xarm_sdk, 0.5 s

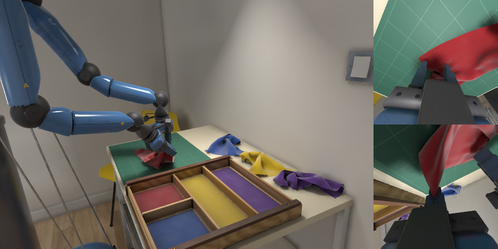R 507 -113 865, 66 13 -74, 11 96 27, 6. L 524 36 833, 0 0 -100, -85 -52 0, 44. Base. Camera 195 -1021 1286, 37 88 -31, 91 -41 -7
right.set_servo_cartesian([507.1, -112.7, 865.0, 159.9, 38.1, 160.7])
right.set_gripper_position(53)
left.set_servo_cartesian([523.8, 36.4, 832.6, -179.7, 0.0, -58.5])
left.set_gripper_position(395)
base.move(0.0, 0.0, 0.0)

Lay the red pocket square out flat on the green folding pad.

right.set_servo_cartesian([507.3, -112.7, 865.0, 159.8, 38.1, 160.6])
right.set_gripper_position(1)
left.set_servo_cartesian([526.4, 28.4, 821.9, -180.1, 0.1, -46.9])
base.move(0.1, 0.1, 0.0)
